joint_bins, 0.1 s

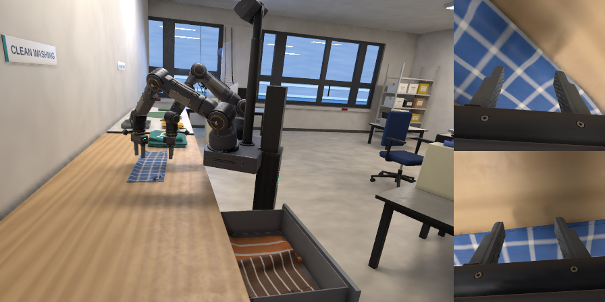R joints -29 63 5 98 -40 36 42, 407 51 860, 2 -1 -100, -42 91 -2, 61. L joints -2 64 7 75 -35 49 -85, 568 126 859, 0 0 -100, 91 -42 0, 60. Torso joints 593. Base. Camera -296 1323 1318, 27 -92 -28, -95 -29 7

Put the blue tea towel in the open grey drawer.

129 130 129 124 129 130 126 145 130 128 130 130 124 126 116 140 128 128 128 128
